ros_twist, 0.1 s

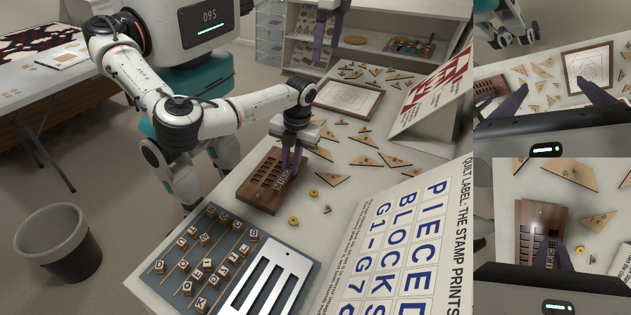R 439 -18 820, 0 0 -100, 99 11 0, 18. L 339 340 1037, 0 0 -100, 0 100 0, 128. Base. Camera 691 -540 1387, -49 56 -67, 77 63 -4

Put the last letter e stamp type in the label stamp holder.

right_twist: {linear: {x: 0.000, y: 0.000, z: 0.005}, angular: {x: 0.00, y: 0.00, z: 0.00}}
right_gripper: {position: 0.033}
left_twist: {linear: {x: 0.000, y: 0.000, z: 0.000}, angular: {x: 0.00, y: 0.00, z: 0.00}}
left_gripper: {position: 0.128}
cmd_vel: {linear: {x: 0.000, y: 0.000}, angular: {z: 0.00}}
